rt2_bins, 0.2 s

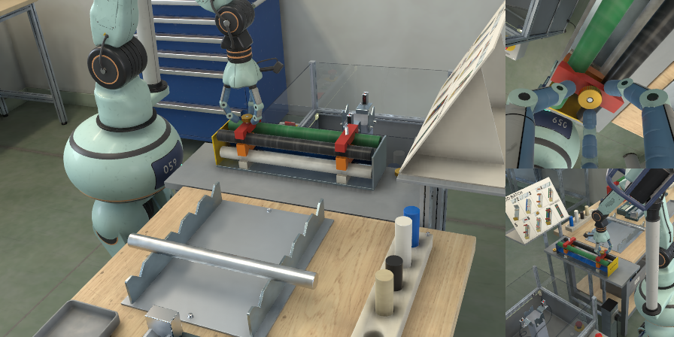R 346 13 1033, 0 0 -100, 4 -100 0, 40, tips 0 -28 146, 25 14 146, -24 14 146. Base. Camera 1012 -1211 1687, -41 76 -50, 90 42 -11

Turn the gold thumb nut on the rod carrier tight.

0 128 128 128 128 128 213 183 128 128 128 128 128 128 128 128 128 128 128 128
